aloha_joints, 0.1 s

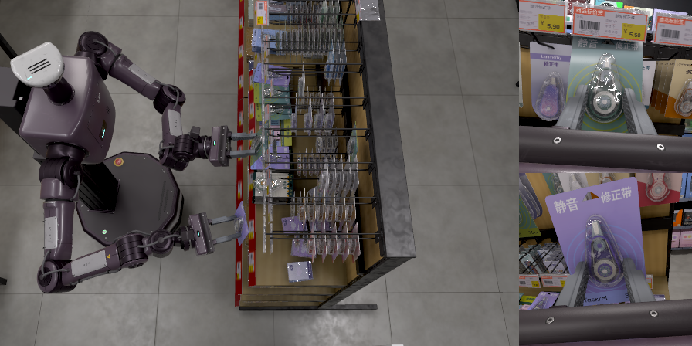R joints 19 77 8 109 -40 -1 94, 613 -358 1216, 92 35 -18, 33 -94 -11, 40. L joints 65 -17 -63 74 69 -42 -6, 645 -131 1288, 96 3 26, 3 -100 0, 40. Torso joints 680. Base. Camera 689 -689 2490, -1 37 -93, 100 8 2
[1.135, -0.305, -1.093, 1.295, 1.205, -0.735, -0.111, 0.37, 0.337, 1.350, 0.146, 1.907, -0.706, -0.016, 1.641, 0.36, 0.680, 0.000, 0.000, 0.000]

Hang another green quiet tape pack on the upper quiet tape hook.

[1.151, -0.289, -1.111, 1.275, 1.186, -0.750, -0.062, 0.31, 0.335, 1.350, 0.149, 1.907, -0.706, -0.015, 1.641, 0.30, 0.680, 0.000, 0.000, 0.000]
